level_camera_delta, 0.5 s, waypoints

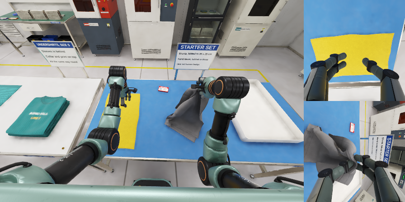R 245 416 417, 2 71 71, 1 -71 71, 0, tips 0 -10 143, 12 7 144, -12 7 144. L -167 589 458, 0 100 0, -14 0 -99, 38, tips 0 28 146, 12 -27 146, -12 -27 146. Base. Head 1 51. Camera 805, 0 78 62, 100 0 0

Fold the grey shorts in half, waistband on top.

R500458500500500500500t500516492i500489495m500489495 L500459501500500500499t500500501i500500500m500499500
